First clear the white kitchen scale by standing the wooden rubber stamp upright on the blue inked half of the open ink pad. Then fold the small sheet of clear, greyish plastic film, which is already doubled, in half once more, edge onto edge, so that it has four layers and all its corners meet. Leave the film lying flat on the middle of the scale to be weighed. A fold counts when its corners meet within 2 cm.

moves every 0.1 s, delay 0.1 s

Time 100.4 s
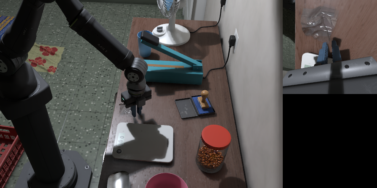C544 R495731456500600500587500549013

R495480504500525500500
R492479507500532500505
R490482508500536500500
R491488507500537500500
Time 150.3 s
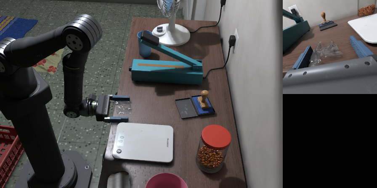C544 R487732465600500498498500400107

hold
R500497499
R500491500500500500484
R500488503
R500489507500500501460
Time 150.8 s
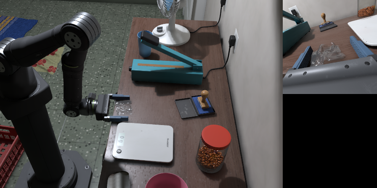C544 R487730465600500498498500400104

R500493511500500502471
R500497513
R500500509
hold
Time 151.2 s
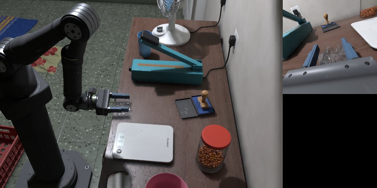C544 R487727469600502498498500400064

R500500500
hold
R500503500
R500506500
R501508500
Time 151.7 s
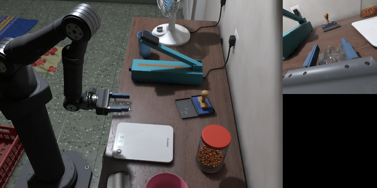C544 R487728470600502498498500400064

R501508500
R500509500
R499508500
R500505500
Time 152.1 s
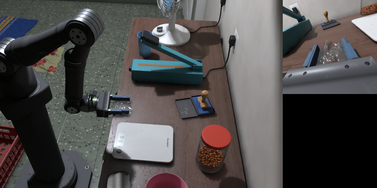C544 R487732470600502498498500400064

R500503500500500501504
R500503499
R500502497500500500509
R500502496
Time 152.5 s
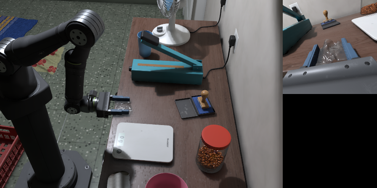C544 R487732469600502498498500400064

R500502497500500500512
R500503498500500501500
R500503497500500501505
R500502497
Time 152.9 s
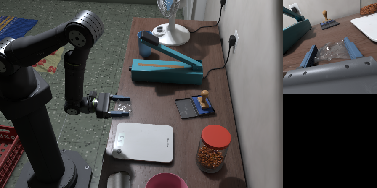C544 R487732468600502498498500400082

R500502497500500500505
R499502497
R499502497500500501505
R500503497500500501500
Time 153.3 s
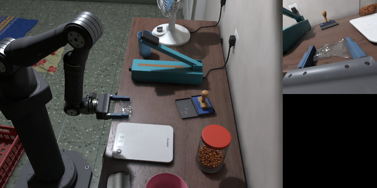C544 R487732467600501498498500400091

R500502497
hold
hold
hold
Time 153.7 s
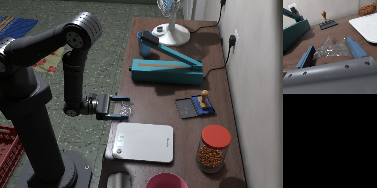C544 R487732466600502498498500400092

hold
R500496500
R500489500
R500482500
R500480500
R500482500500499503500
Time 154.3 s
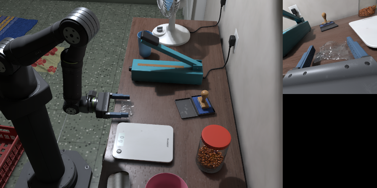C544 R487728466600502498498500400092

R501487500499497506503
R500491500498494510500
R500492500498493514500
R499491501498492516500
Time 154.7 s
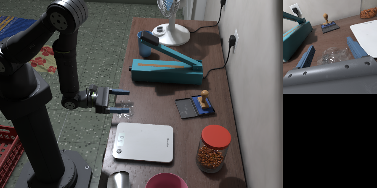C544 R487722466599510502503499400092

R499491501498491517508
R499492501498491517500
R499491500498492517500
R499492501498492517500
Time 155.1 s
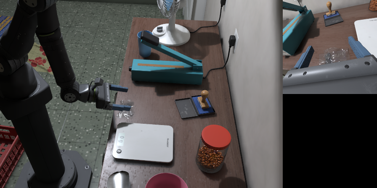C544 R487719466594533514515498401100

R498493501497491517500
R498495501497491517500
R498496501497491516500
R498496501495490515500
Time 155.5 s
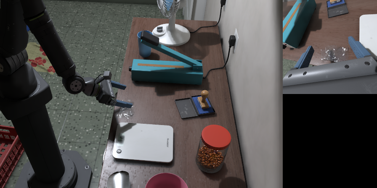C544 R486716467581554523528499404100

R499497501493489513500
R499499502493488513500
R499500503493487512500
R498501503493487513500
